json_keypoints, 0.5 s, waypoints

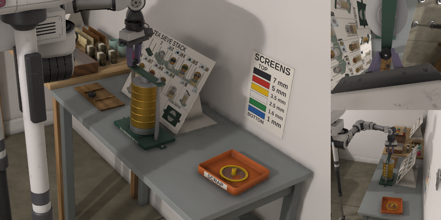R 648 200 255, 0 0 -100, -97 -25 0, 29. Base. Camera -330 -1236 959, 55 70 -46, 80 -60 5
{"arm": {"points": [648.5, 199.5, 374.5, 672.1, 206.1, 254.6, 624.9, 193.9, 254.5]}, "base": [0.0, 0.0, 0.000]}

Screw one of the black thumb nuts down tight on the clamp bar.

{"arm": {"points": [649.7, 199.7, 375.5, 661.3, 184.5, 255.4, 636.1, 213.9, 255.5]}, "base": [-0.1, -0.2, 0.000]}
